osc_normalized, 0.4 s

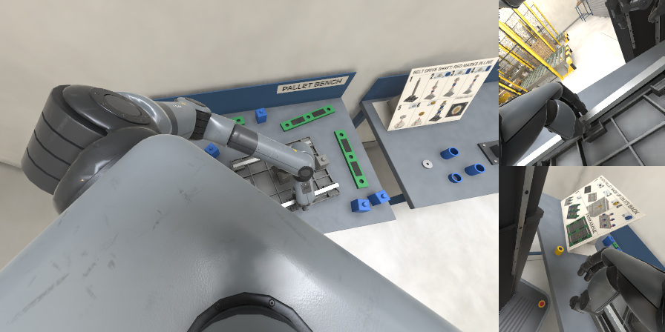R 91 26 109, 1 0 -100, 5 100 0, 41, tips 17 18 123, 26 76 125, 6 76 124, -13 40 67. L 331 -24 62, 0 0 -100, 57 82 0, 9, tips 17 -35 123, 25 -61 125, 6 -61 124, -14 -43 56. Base. Head 36 68. Camera 97 33 810, 30 22 -93, 59 -81 0

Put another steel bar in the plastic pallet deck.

[-0.311, 0.488, -0.049, -0.007, 0.004, 0.388, 0.14, 0.000, 0.000, 0.000, 0.000, 0.000, 0.000, 0.000, 0.000, 0.000, 0.000, 0.000, 0.000, 0.000, 0.000, 0.000, 0.000, 0.000, 0.000, 1.00, 0.000, 0.000, 0.000, 0.000, 0.000, 0.000, 0.000, 0.000, 0.000, 0.000, 0.000, 0.000, 0.000, 0.000, 0.000, 0.000, 0.000]
